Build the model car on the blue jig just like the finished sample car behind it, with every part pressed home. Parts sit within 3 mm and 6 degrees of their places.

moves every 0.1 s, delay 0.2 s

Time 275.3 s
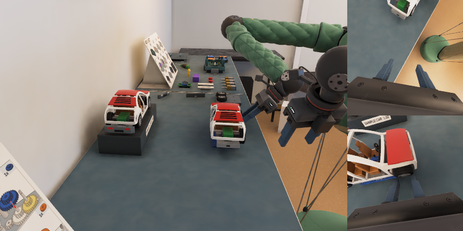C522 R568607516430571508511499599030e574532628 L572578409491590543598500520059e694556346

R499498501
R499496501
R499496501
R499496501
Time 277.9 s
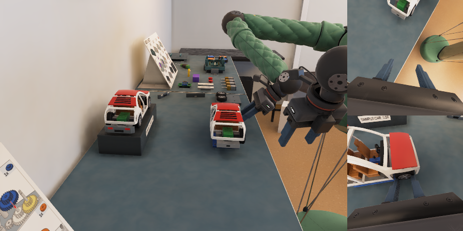C522 R565606516431570518510484598030e574527622 L572578409491590543598500520059e693556346

R502499501
R504499501
R505499501
R505498500
hold
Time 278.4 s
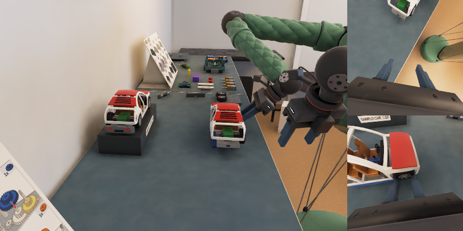C522 R565607516431570518510484598030e573527621 L572578409491590543598500520059e694556346

hold
hold
R505497501e500495494
R510494500e500486490
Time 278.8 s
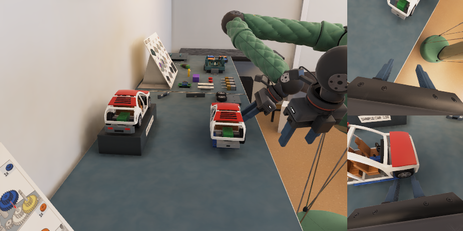C522 R566606516431570518510484598030e573527621 L572578409491590543598500520059e694556346

R515491499e501478487 Le496502499
R516491500499501500500
R513493504496502500500
R507494509494504500505
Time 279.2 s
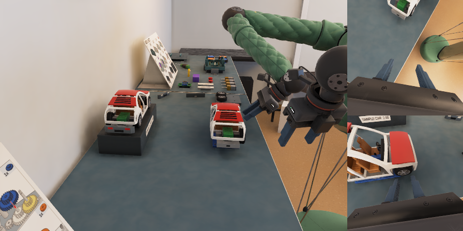C522 R570605516431570518510484598030e574520618 L572578409491590543598500520059e694556346

R503497514491505500500
R500497516489506500503
R500497518486508500500
R500496520485509500500
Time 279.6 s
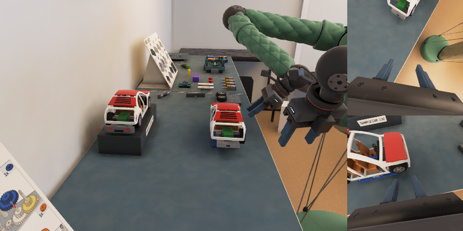C522 R573603519432572516515493599035e575522624 L572578409491590543598500520059e693556346

R499497521485509499500
R499497521484509499503
R499497522484510499500
R499497522485510499500
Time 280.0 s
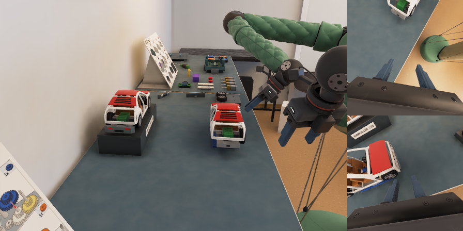C522 R572602528434575509528513595033e579528641 L572578409491590543598500520059e694557346

R499497522485510498500
R500497522485510498503
R500497522484510498500
R499497521485510498500
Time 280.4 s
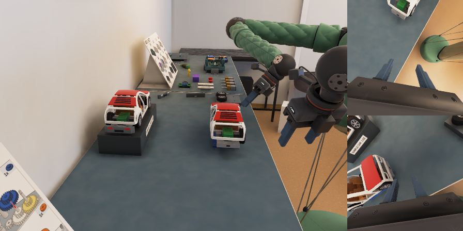C522 R571601537437577500542534584036e586537659 L572578409491590543598500520059e694557346

R499497522485510497500
R500496522485510497503
R499496522485510497500
R499496521485510496500
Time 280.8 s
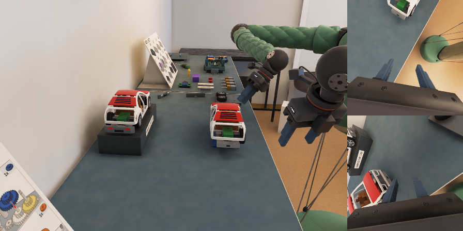C522 R571600546439579492555549567039e597547675 L572578409491590543598500520059e694557346

R499496522485510495500e530515529
R499497522486510496503
R499497522486510496500
R499496521485510495500
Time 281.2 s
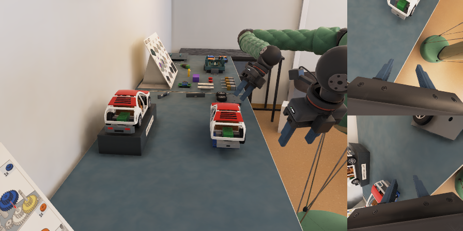C522 R570599555443580483568558545042e610554690 L572578409491590543598500520059e694557346

R499496521485510495500
R499497522486510495503
R499496522487510494500
R499496522486510493500e532506519
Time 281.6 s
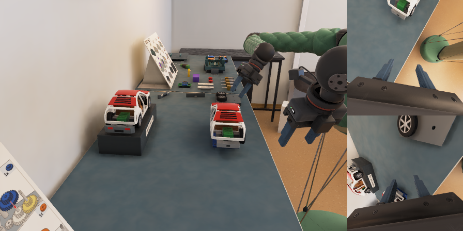C522 R569598565445580474577560521045e625561702 L572578409491590543598500520059e694557346

R500497522486510493500
R500497523486510493503
R500497522486510493500
R499496522486510493500
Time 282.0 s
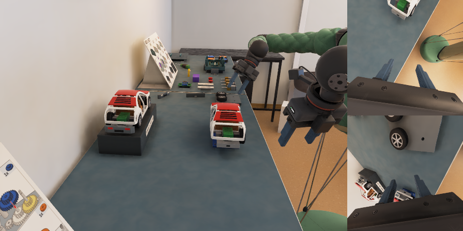C522 R568597574449579466584554497048e639564710 L572577409491590543598500520059e694556346

R499496522487510492500
R500496522487510491503
R500495522487510491500
R500496522487510491500e525498509
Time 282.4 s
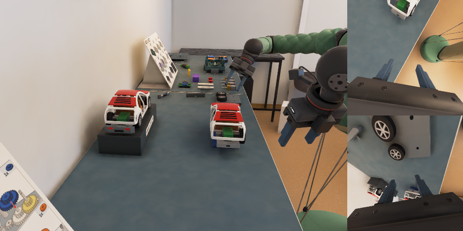C522 R567596583452577458588541475051e653566717 L572578409491590543598500520059e694556346

R499496522487510491500
R499496522488509491503
R499497520489508492500
R499497517490507493500
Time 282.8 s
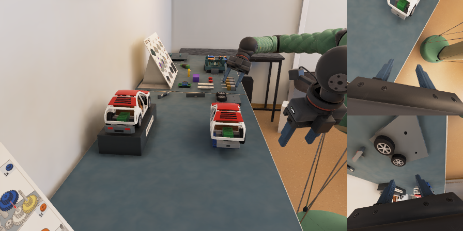C522 R567594593456574450587522455054e665566721 L572578409491590543598500520059e694556346

R498501512492506494500
R497506505494504496500
R496511499497503498500
R495515495498502499500
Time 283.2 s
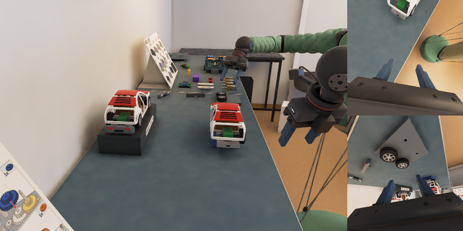C522 R566594600458572444583504444057e673566723 L572578409491590543598500520059e694556346

R494519492
R494520490
R495516492500500500500e487507495
R497510495
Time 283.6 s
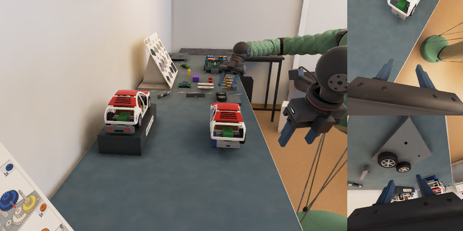C522 R563601598458570443581500441057e671570722 L572578409491590543598500520059e693556346

R499504497
hold
hold
hold
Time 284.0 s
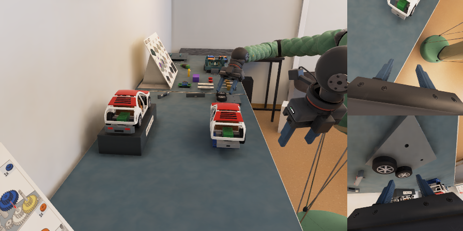C522 R561606595458571443581500441057e667573721 L572578409491590543598500520059e693557346

R499500500
R497503498
R497505496
R497505496
R497504497
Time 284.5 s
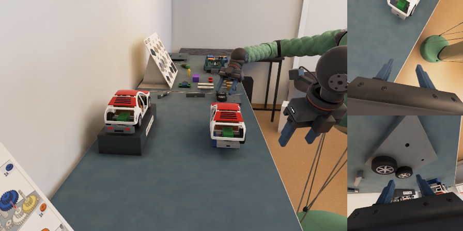C522 R560607594458571443581500441057e666573720 L572578409491590543598500520059e693557346

R498503497
R499502497
R499502498
R500501499
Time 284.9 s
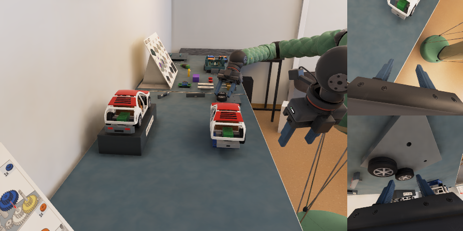C522 R559610593458571443581500441057e664575719 L572578409491590543598500520059e693557346

hold
hold
R501499501500500500460
R501499500500500500460
R501499500500500500460
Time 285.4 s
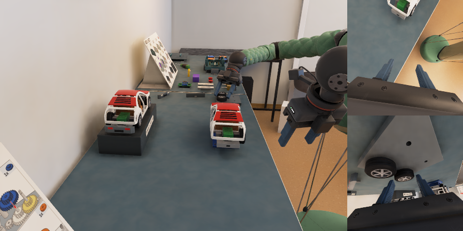C522 R558610592458571443581500441057e663576719 L572578409491590543598500520059e693557346

R501499500500500500460
R501499500500500500490
R501499501500500500490
R501499501500500500490
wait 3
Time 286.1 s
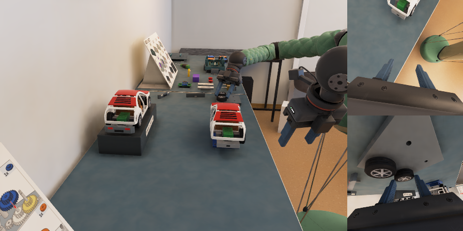C522 R558610592459571443581500441049e663576718 L572578409491590543598500520059e693557346

hold
R501495500
R501491501
R501488501
R501488501
R501487500
R499486499
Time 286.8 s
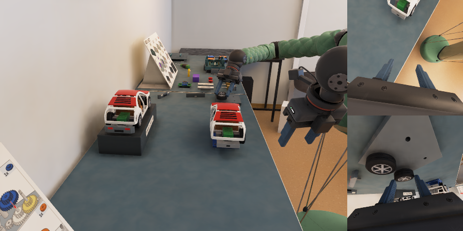C522 R558608592459571443581500441049e663575719 L572578409491590543598500520059e693557346

R496483497
R494480496
R493483494500501497500
R493489492501502494500
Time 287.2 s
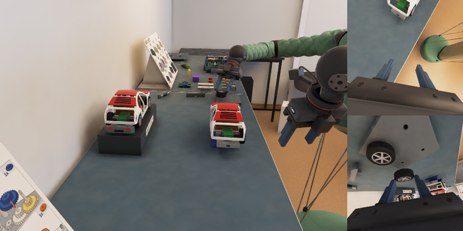C522 R557602591459571443581500441049e661573718 L572578409491590543598500520059e694557346

R494496490502503491500e473493490
R494499488502504488500
R493502486502505486500
R493504484503505484500
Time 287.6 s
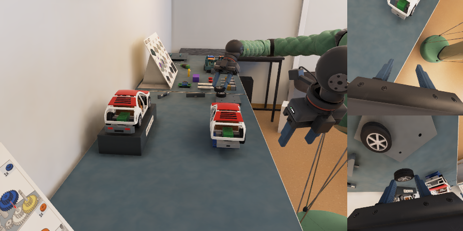C522 R554597587463575445579494439049e652570715 L572578409491590543598500520059e694556346

R493503483503505483500
R493502483503506484500
R493502483504506484500
R493502484504506484500
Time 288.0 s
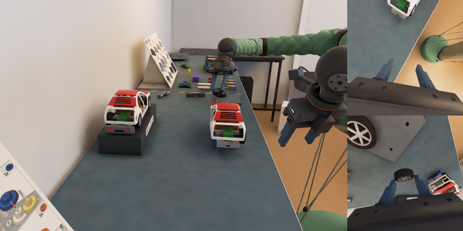C522 R550599581478584450571479433049e637568708 L572578409491590543598500520059e694556346

R493501483505507484500
R493502484506507484500e464489474
R493502484506507484500
R493501484505507484500
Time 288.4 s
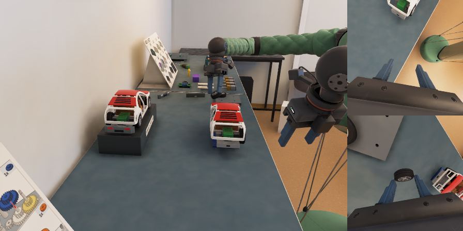C522 R546601573494590457558468425049e622565699 L572578409491590543598500520059e694556346

R493501484505507485500
R493501483506506485500
R493501483507506485500
R493501483508507486500
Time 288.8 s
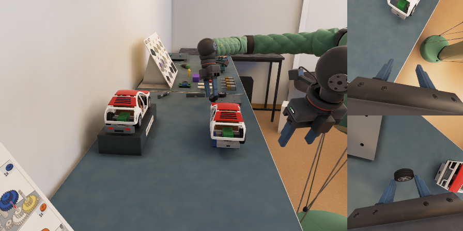C522 R543602566513592464540462417049e609562688 L572578409491590543598500520059e694556346

R493500483509507486500
R493499483509507486500
R493500484508506486500
R493500484508506486500
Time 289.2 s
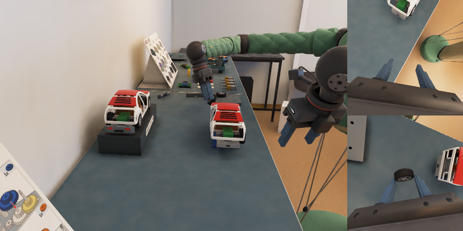C522 R539603558530591473523465409049e597559675 L572578409491590543598500520059e694556346

R492500483509507486500
R492500484510506487500
R492500484511506487500
R492499484511505487500e479487458
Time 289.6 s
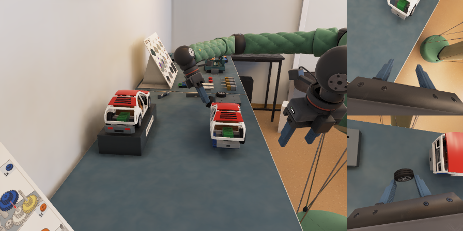C522 R536604551547586481507474404049e588557661 L572578409491590543598500520059e694556346

R493499484511505487500e479478457 Le495500499
R493498484510505489500e482476459
R495500484507504492500e485482462
R496499484505503494500 Le495497499
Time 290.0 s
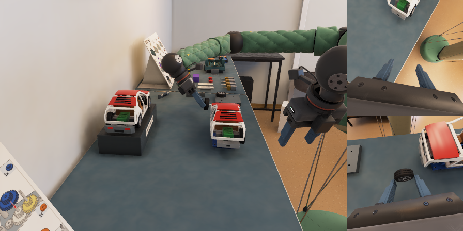C522 R532604543563577490496490401049e580551645 L572578409491590543598500520059e694556346

R497499483503502496500e490499469
R498503481502501498500
R498499478
R500502477500500500500
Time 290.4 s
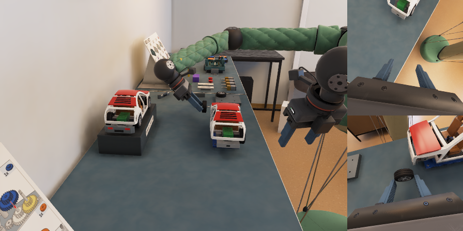C522 R529605536570571493490500400049e575546633 L572578409491590543598500520059e694557346

R499501477
R500501478
R502500483
R505499488
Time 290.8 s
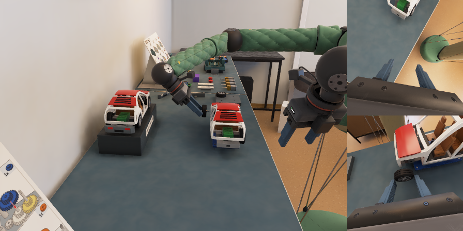C522 R528606526571570493490500400049e573547623 L572578409491590543598500520059e694556346

R507499494
R509498497
R507498500
hold
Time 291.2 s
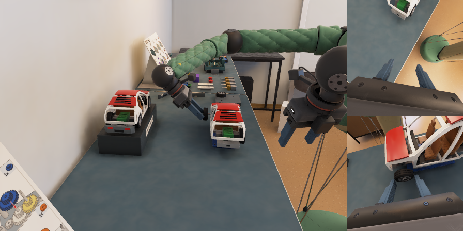C522 R529606520570571493490500400049e572547620 L572578409491590543598500520059e694556346

hold
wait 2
R502499500
R503499500
R504499501
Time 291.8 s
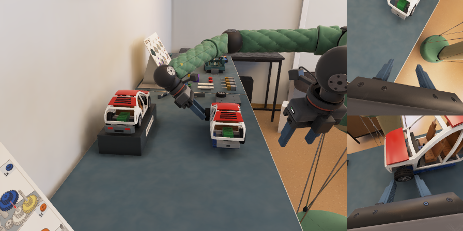C522 R531606520571571493490500400049e572547620 L572578409491590543598500520059e694556346

R504498501
R503498501
R503498500
R504499500
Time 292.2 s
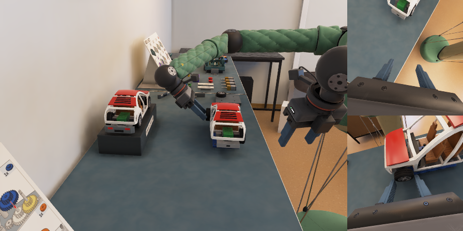C522 R532606520571571493490500400049e572548621 L572578409491590543598500520059e694556346

R504499500
R504498501
R504498500
R505499500
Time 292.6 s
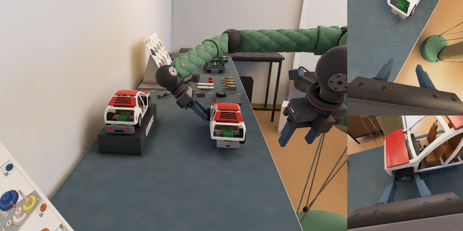C522 R532606520571571493490500400049e572548621 L572578409491590543598500520059e694556346

R505499500
R504499500
hold
hold
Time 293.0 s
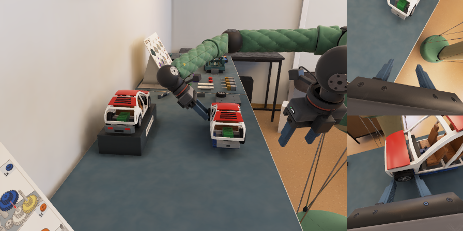C522 R534606520571571493490500400049e573547622 L572578409491590543598500520059e694556346

R502499500500500500514
R502499500500500500506
hold
hold
R501498501
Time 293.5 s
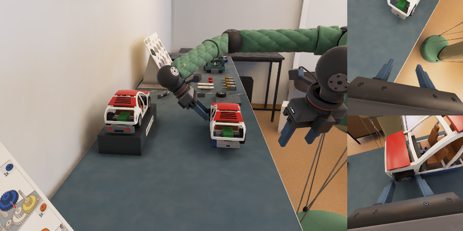C522 R534606520571570494491500400058e573548622 L572578409491590543598500520059e694556346

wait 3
R499498501
R497498502
R496499502
R496500501500500500487
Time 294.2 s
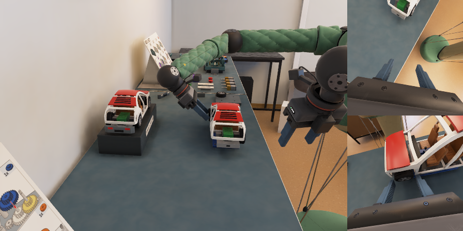C522 R534606520571570493490500400055e573548622 L572578409491590543598500520059e694556346

hold
R500500501
hold
R501499501500500501488
